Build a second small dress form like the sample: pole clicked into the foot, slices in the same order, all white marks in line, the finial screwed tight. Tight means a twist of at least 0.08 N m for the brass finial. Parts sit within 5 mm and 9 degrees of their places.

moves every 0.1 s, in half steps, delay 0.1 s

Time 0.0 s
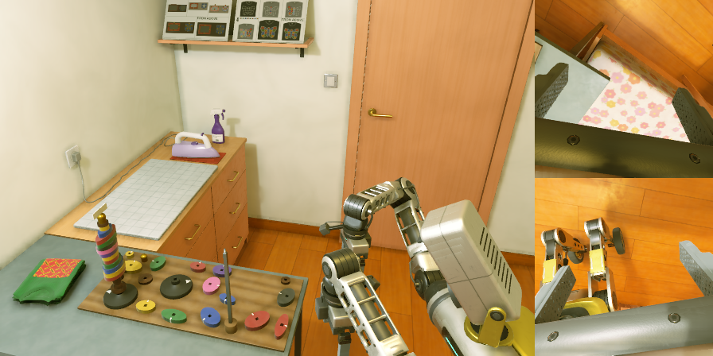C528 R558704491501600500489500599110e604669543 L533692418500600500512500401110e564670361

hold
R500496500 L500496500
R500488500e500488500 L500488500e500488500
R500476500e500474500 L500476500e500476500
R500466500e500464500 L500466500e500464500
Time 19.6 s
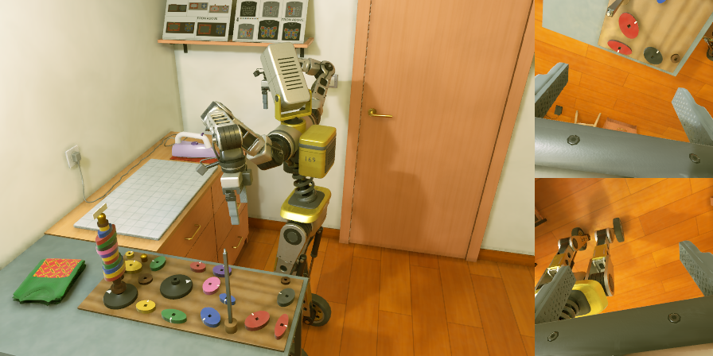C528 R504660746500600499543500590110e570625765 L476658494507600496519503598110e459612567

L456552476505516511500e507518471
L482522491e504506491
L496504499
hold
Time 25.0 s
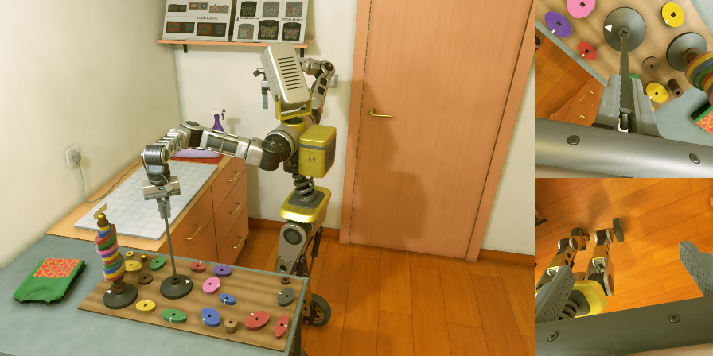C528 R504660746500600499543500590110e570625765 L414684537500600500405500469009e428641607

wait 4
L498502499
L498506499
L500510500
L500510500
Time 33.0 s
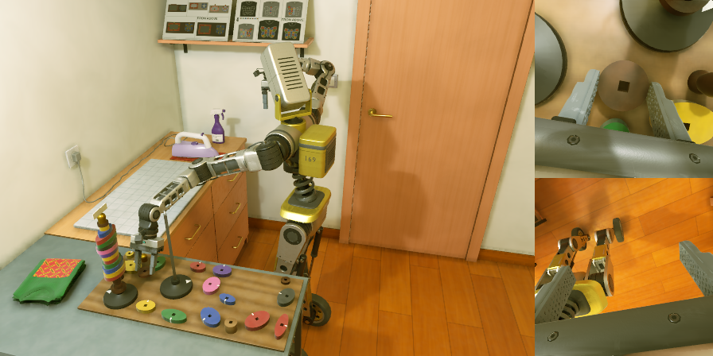C528 R504660746500600499543500590110e570625765 L385747548487593464406499534050e432685627

L536392511499486497500
L543394511499484497500
L548396510501480498500
L554398509500478500500
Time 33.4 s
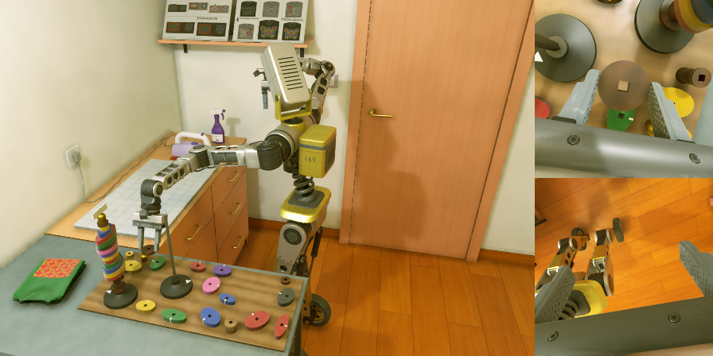C528 R504660746501600499543500590110e570625765 L393723550490592463403500525050e432674634

L559400505500476500500
L561402502501472498500
L562404500501470498500
L563404499500470500500
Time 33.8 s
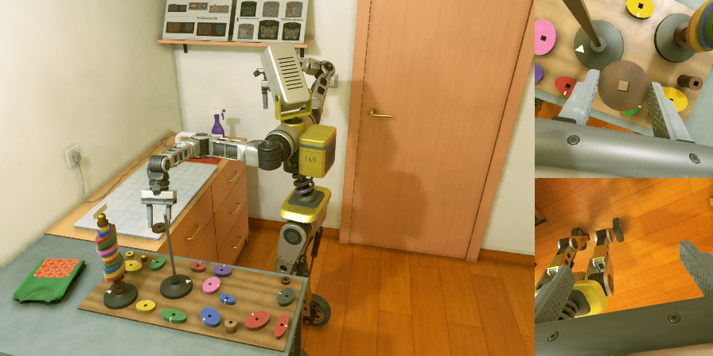C528 R504660746501600499543500590110e570625765 L405701551497593462400499507050e433663638

L564404494498470499500
L562410490499468497500
L555420486501470498500
L533444479500474500500
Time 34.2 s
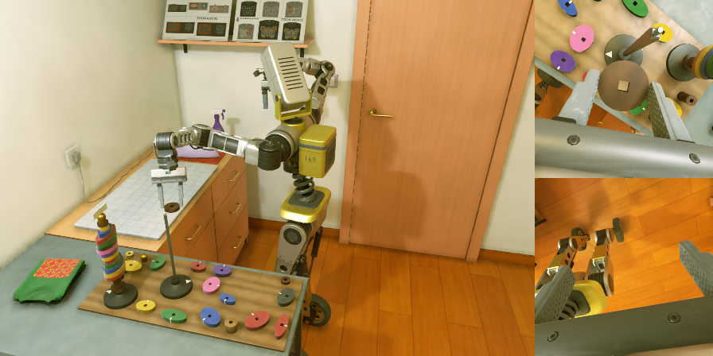C528 R504660746500600499543500590110e570625765 L419681550505593462401499484050e433653637

L513468477500480500500
L501486484501488498500
hold
L500500500498500499500
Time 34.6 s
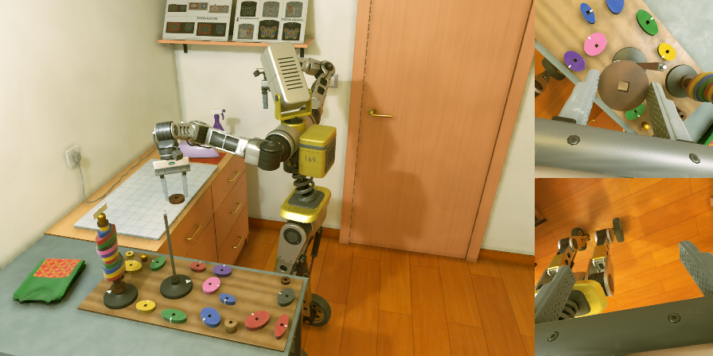C528 R504660746500600499543500590110e570625765 L423672546511593464405500470050e431649631

hold
L498502496500500500509
L488502485
L477502473500498500509
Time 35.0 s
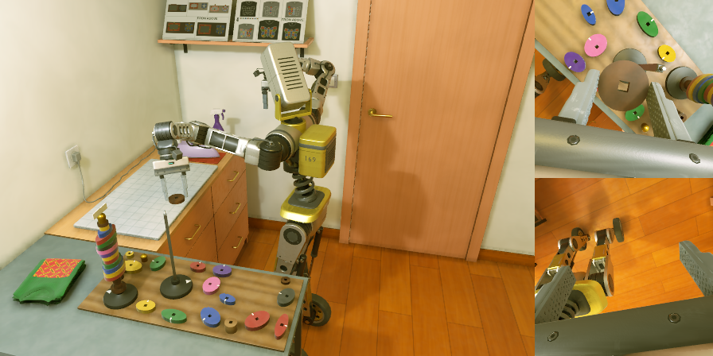C528 R504660746500600499543500590110e570625765 L423672546512593464405500469051e431649631

L470504466
L467506464499500502509
L474506471499500502500
L483506479
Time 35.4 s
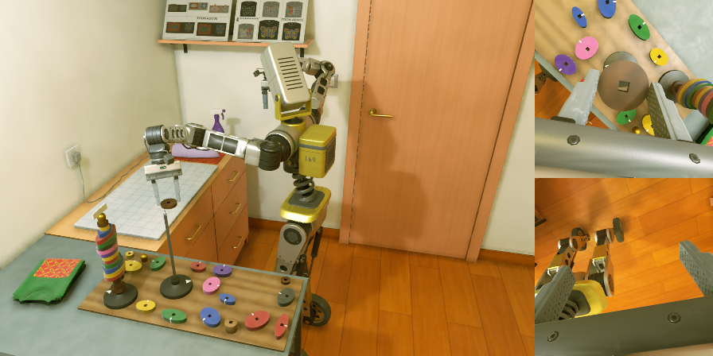C528 R504660746500600499543500590110e570625765 L417673539512593464405500468051e429649624

L491514489
L498522496
L500526500
L500528500
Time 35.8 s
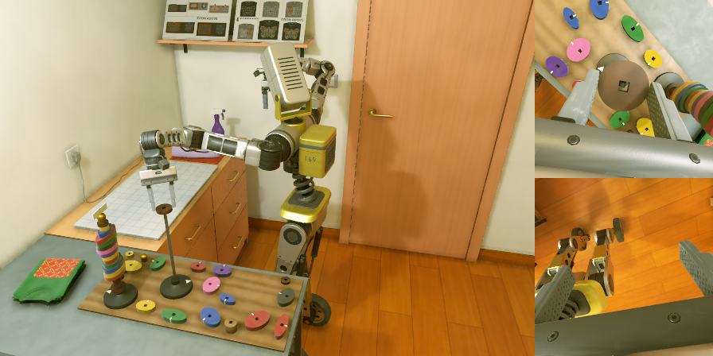C528 R504660746500600499543500590110e570625765 L414676536512592464405500468051e428650621

L500532500
L500538500497498498500
L500544500484498495500
L500548500469500489500
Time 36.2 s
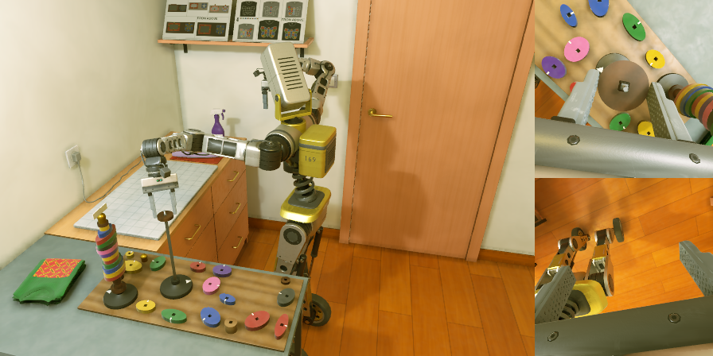C528 R504660746500600499543500590110e570625765 L415683536513592463405500468051e427654623

L500546500461500486500
L501544498461500486500
L501554498472500491509
L500566500484500495500
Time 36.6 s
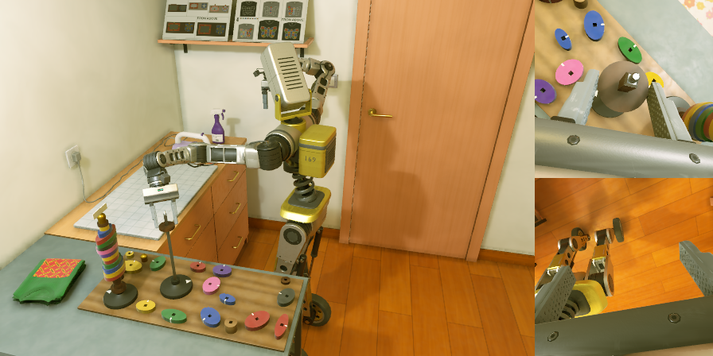C528 R504660746500600499543500590110e570625765 L415693536520578440405500468051e431673632

L500580500
L500590500502500501500
L498594499
L498592499
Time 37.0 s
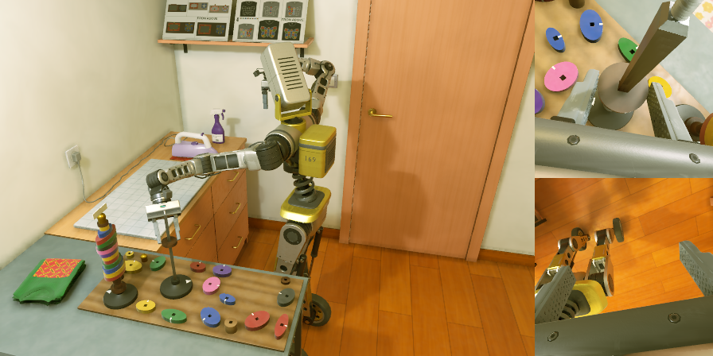C528 R504660746500600499543500590110e570625765 L415711536522573436405500468051e435685634

L499592502
L499592502
L498586499
L500574500
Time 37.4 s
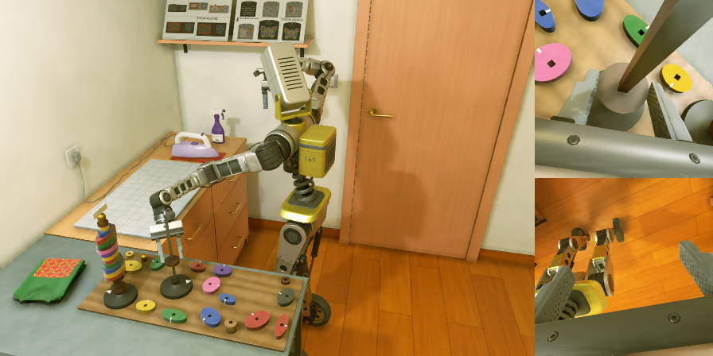C528 R504660746500600499543500590110e570625765 L415731536522574436405500468052e439695634

L500556500502502501509
L498542499
L498528499500500500500
L500518500
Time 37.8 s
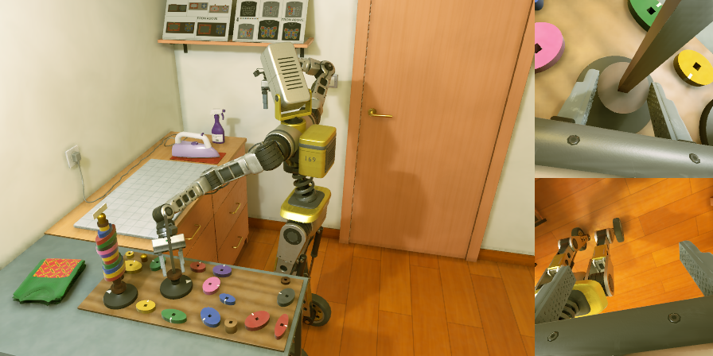C528 R504660746500600499543500590110e570625765 L415744536521574436405500468052e441701632

L500510500
L500504500500500500514
hold
hold
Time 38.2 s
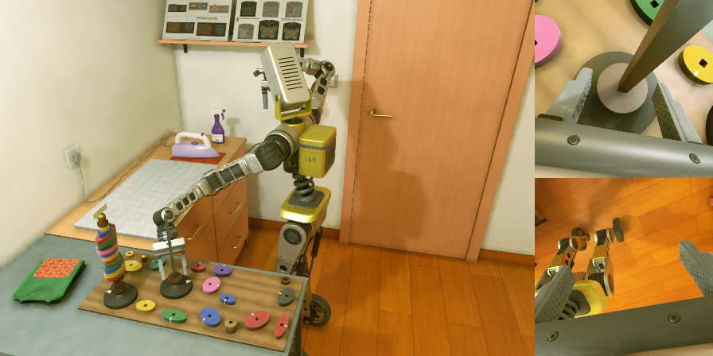C528 R504660746500600499543500590110e570625765 L415747536521574436405499468066e442702632

hold
L490484515
L475468531503504499500
L447464544506510502500
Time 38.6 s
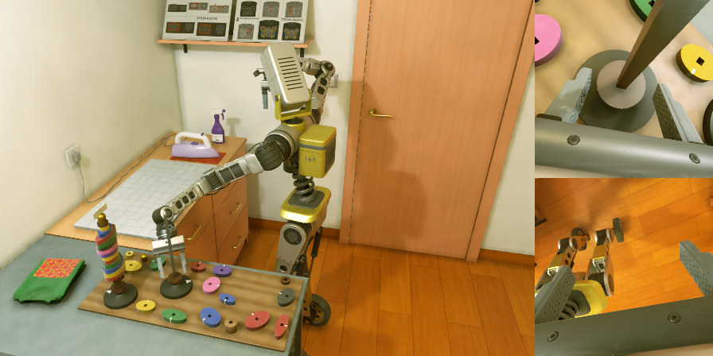C528 R504660746500600499543500590110e570625765 L413744538521574436405500468066e442701632

L423470548508518503482
L403478546513532502500
L393482539516544501500
L390478533519554500500
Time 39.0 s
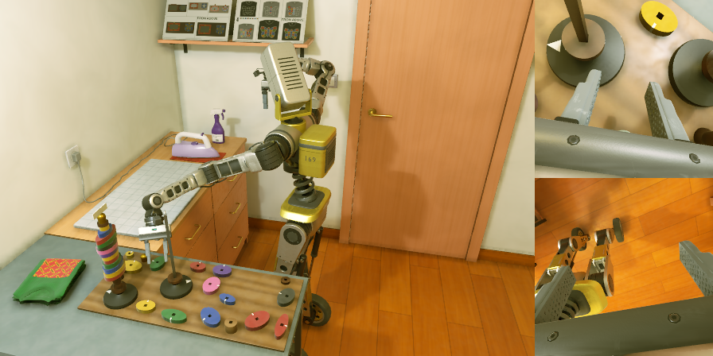C528 R504660746500600499543500590110e570625765 L395738548509579440401501487048e439694635

L395476529522564500500
L405476521523570498500
L413480512520574494500
L426490504517574492500
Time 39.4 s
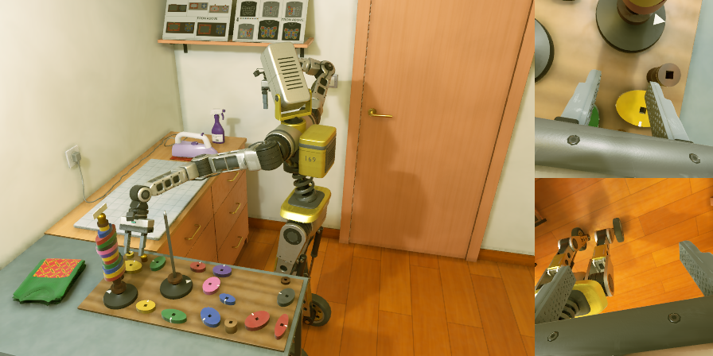C528 R504660746500600499543500590110e570625765 L373733554484588455406501535048e433684631

L438502495514574493500
L455516492511564495500
L471526490505550496500
L484520495501528498500
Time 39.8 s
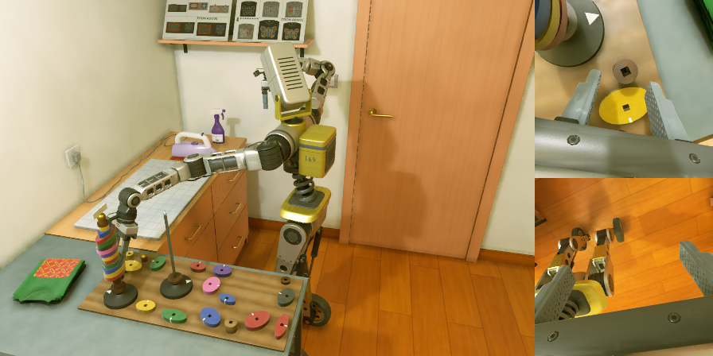C528 R504660746500600499543500590110e570625765 L361735553471593475435500576048e428679619

L497506498500510500500
hold
hold
L500524500502496501500
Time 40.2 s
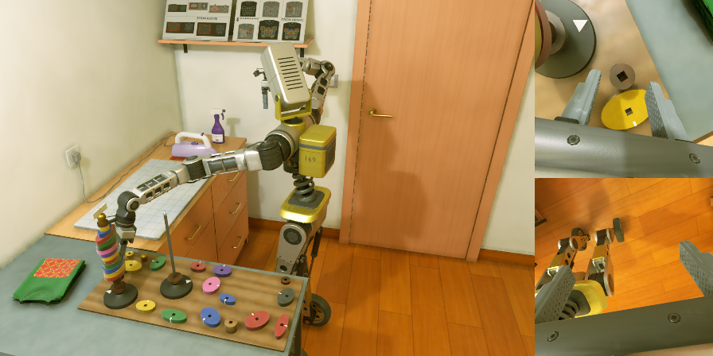C528 R504660746500600499543500590110e570625765 L360736553470593478442501581048e427679616

L499546497502492501500
L496550495
L493538493
L494520494
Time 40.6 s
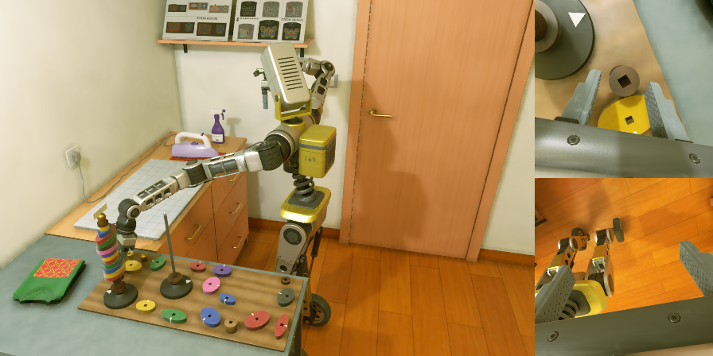C528 R504660746500600499543500590110e570625765 L359745552470593477439500579048e428683614

L498506499
hold
hold
hold
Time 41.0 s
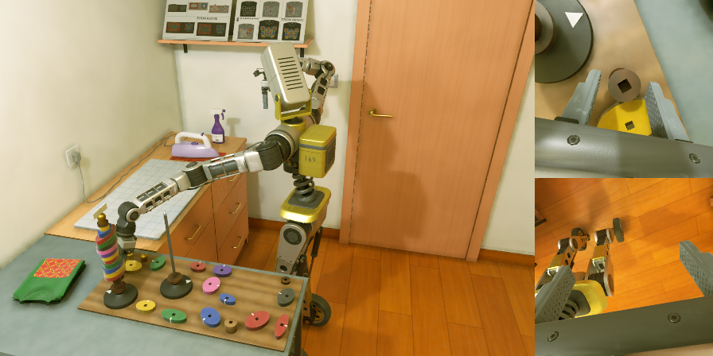C528 R504660746500600499543500590110e570625765 L359746552470593477439500579048e428684612

L500500500500500500460
L500500500500500500460
L500500500500500500460
L500500500500500500490
L500500500500500500490
L500500500500500500490
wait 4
L502474501500502500500
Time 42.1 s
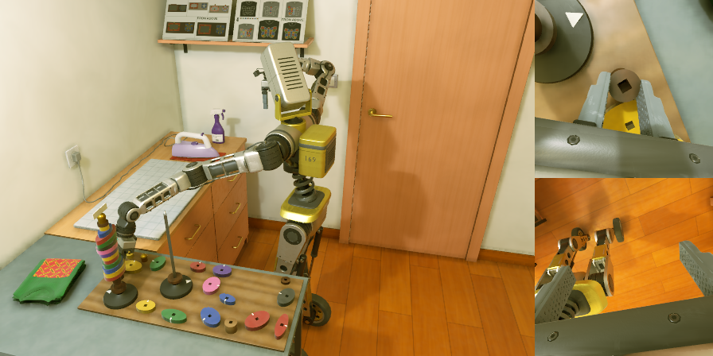C528 R504660746500600499543500590110e570625765 L359746552470593477439500579029e428684612

L508446503500506500500
L521418512500512500500
L534404518498518499500
L547398524498524499500
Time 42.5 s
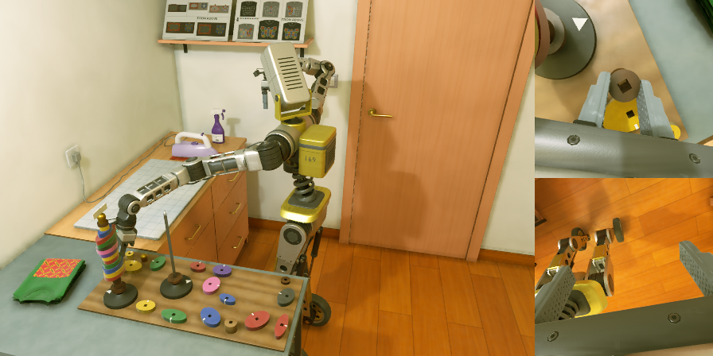C528 R504660746500600499543500590110e570625765 L361736553469593479443500582029e428679617

L558400529501526498500
L566404531501528498500
L570406532501530498500
L573410531501530498500
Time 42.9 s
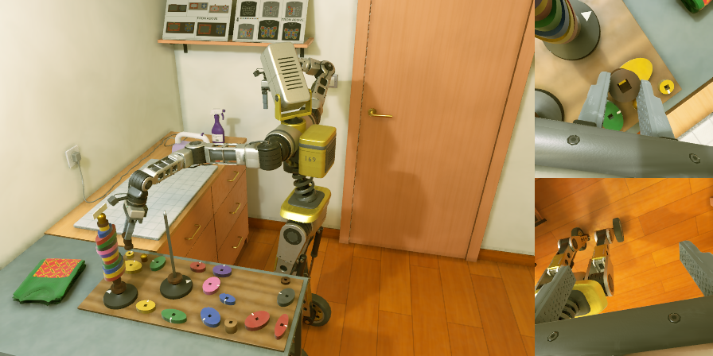C528 R504660746501600499543500590110e570625765 L373714558465592485459500591029e429667629

L575412528501530498500
L579412521499530497500
L581412515499532497500
L581412508501534498500e509430497
